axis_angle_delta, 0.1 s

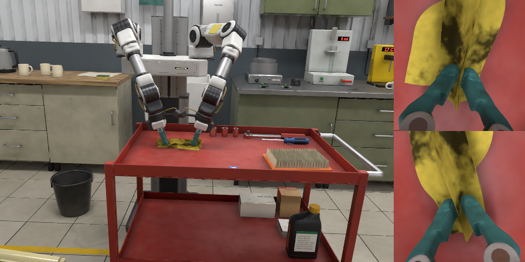R 515 52 841, -1 29 -96, 100 5 0, 4. L 507 164 841, 0 -32 -95, -100 0 1, 2. Camera 1720 195 1252, -96 -2 -29, -3 100 3

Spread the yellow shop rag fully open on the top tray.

right position: -0.1 -0.1 -0.2; rotation: -0.82 0.56 0.05 0.1; gripper: 1.4
left position: 0.0 0.0 -0.1; rotation: 0.81 0.57 0.14 0.1; gripper: 0.0
